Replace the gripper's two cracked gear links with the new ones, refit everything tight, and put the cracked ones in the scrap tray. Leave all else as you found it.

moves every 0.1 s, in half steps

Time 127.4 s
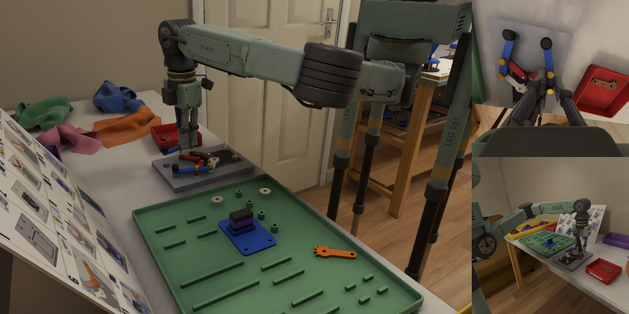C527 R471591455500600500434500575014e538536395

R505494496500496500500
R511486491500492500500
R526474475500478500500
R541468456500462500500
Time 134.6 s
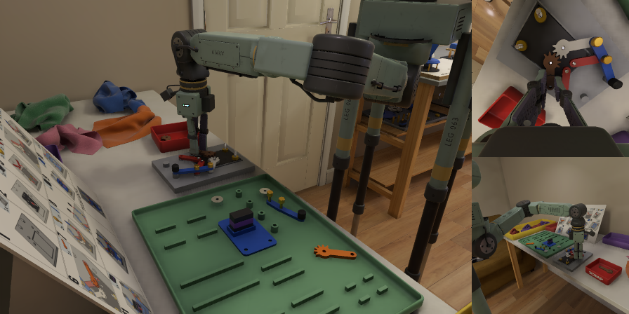C527 R477596457500600500466500406013e541532394

R500484500
R498490501
hold
R500498500
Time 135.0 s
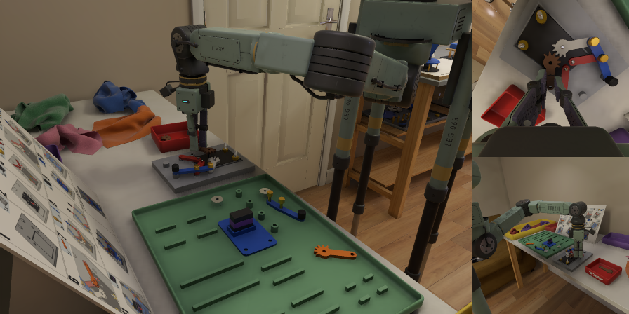C527 R477594457500600500466500406013e541531394

hold
hold
hold
R498496507500502500500
R495492515500508500500
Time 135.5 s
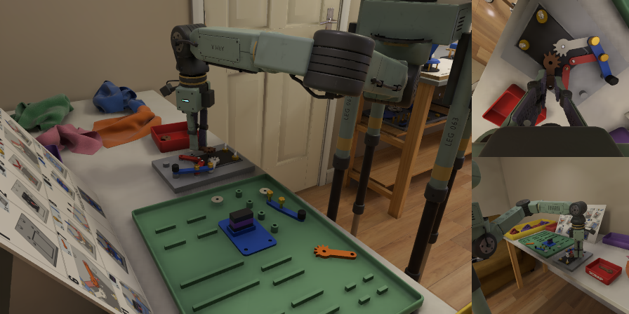C527 R477594458500600500465500406013e541531394

R485486534500522500500
R478482557500536500500
R471488579498550501500
R466496598498560501500
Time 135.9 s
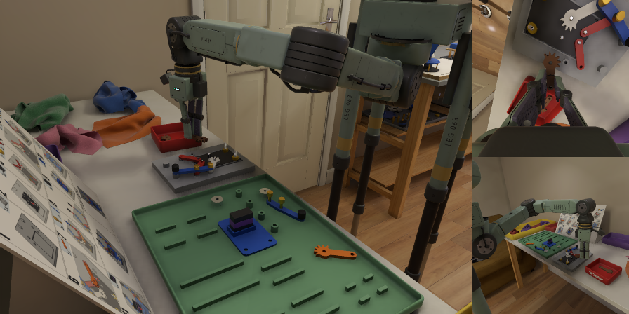C527 R472591471500600500440500420013e533531401

R462506602500564500500
R461512595500562500500
R463524585501554502500
R471536570501542502500
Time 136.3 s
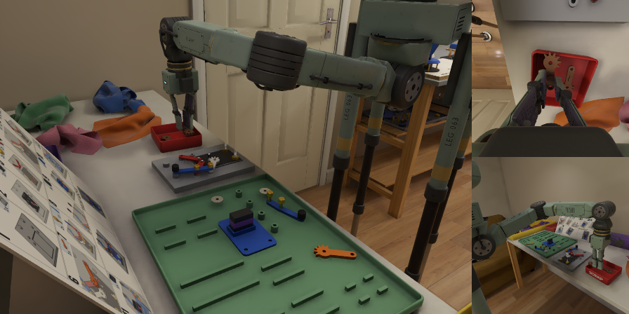C527 R464594490501600499413500451013e519534417

R483544544501526502500
R494542521501512502500
R498528504
R499516498501500502515
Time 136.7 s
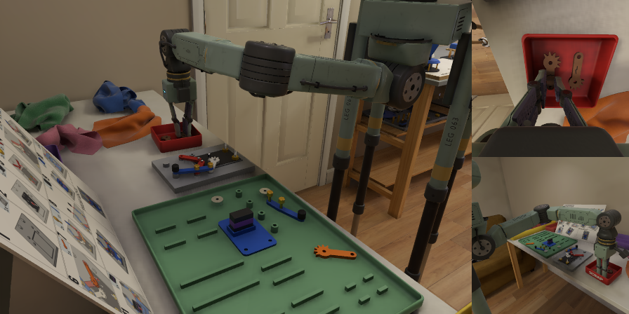C527 R463601494500600500409500459013e516539421

R499506498500500500509
hold
hold
hold
hold
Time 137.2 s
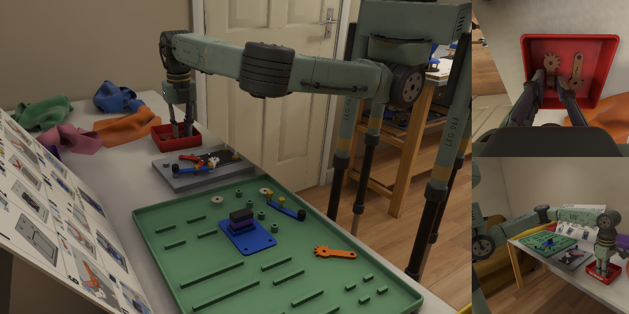C527 R463602494500600500409500459022e515539421

R500492500
R500480500
R500460497
R503444492500496500505
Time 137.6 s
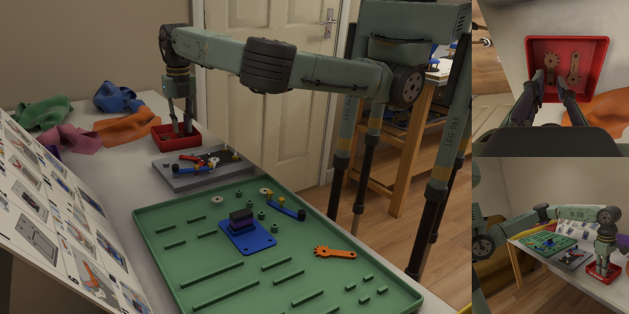C527 R463596494500600500409500458022e516537421

R511444479500482500500
R521456466500466500500
R536476444500446500497
R552492426500426500500
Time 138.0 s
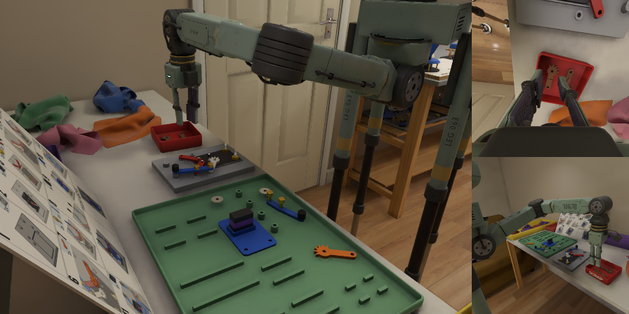C527 R468588485499600500425499434025e522531415

R565500414500416500500
R571502408502410499500
R573500404502408499500
R569502405500410497500e589502425
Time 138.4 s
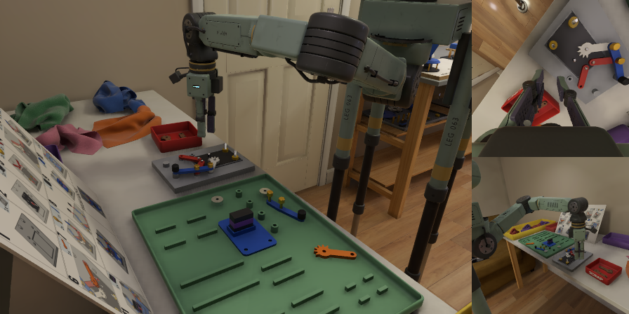C527 R483589466499600500480500402024e539526398

R567502407500410497500e588516431
R567502407500408497500e598506438
R569498405499408498500e608486451
R566498402499408498500e610502452
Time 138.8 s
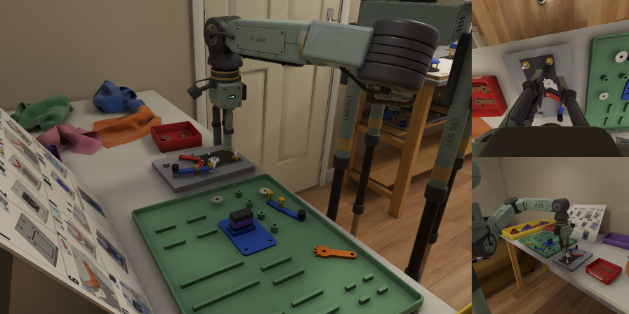C527 R497589446499600500544500410024e560526385

R563500402500408497500e606516458
R559502403500410497500e608506469
R562502401499408498500e616492481
R563502402499408498500
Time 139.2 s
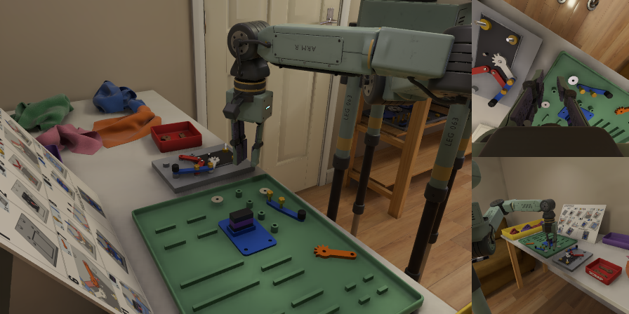C527 R510589426500600500590500457024e583527378

R563502405500410500500
R563500405500410500500
R566498402499410498500e602512507
R566496402500408497500e596526506
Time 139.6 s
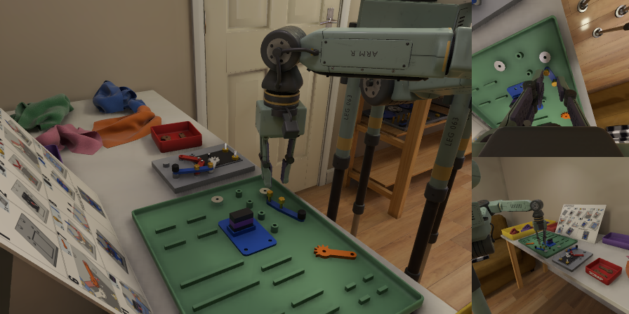C527 R523589406500600500598500520024e607526379

R563498408500410497500e588512516
R566498405499408498500
R566502408499410498500
R563506408499412498500
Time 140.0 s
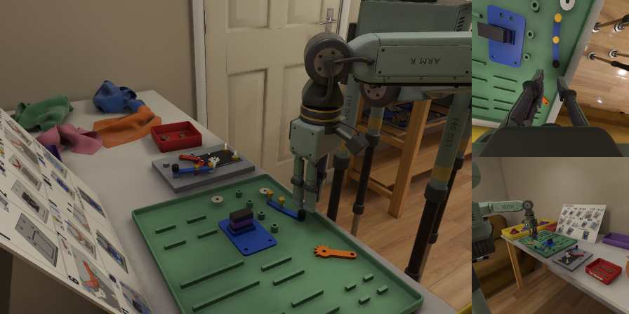C527 R536589386500600501565499576024e625526384

R560516413499416498500
R557524416500422500500e545502521
R543534436500442500500e530512511
R525536459499462498500
